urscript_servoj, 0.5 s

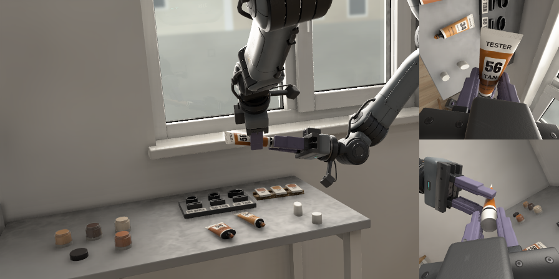R joints -17 26 -50 76 -20 57 10, 169 13 976, 40 89 23, 88 -30 -37, 24. L joints -51 18 -27 127 3 -35 78, 187 64 994, 49 -41 -77, 63 -44 64, 31. Torso joints 667. Base. Camera -583 739 1211, 80 -56 -20, -59 -81 -8
servoj([-0.3039, 0.4483, -0.8693, 1.3301, -0.3478, 0.9872, 0.1774]) # right
rq_move(189) # right
servoj([-0.8957, 0.3121, -0.4730, 2.2121, 0.0540, -0.6059, 1.3633]) # left
rq_move(171) # left
set_torso([0.667])
set_base([0.000, 0.000, 0.0000])

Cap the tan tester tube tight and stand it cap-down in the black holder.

servoj([-0.3567, 0.3472, -0.6439, 1.2681, -0.7323, 0.9391, 1.0012]) # right
rq_move(255) # right
servoj([-0.9116, 0.3936, -0.4533, 2.1210, -0.0118, -0.2506, 1.3770]) # left
rq_move(255) # left
set_base([0.000, 0.000, -0.0001])
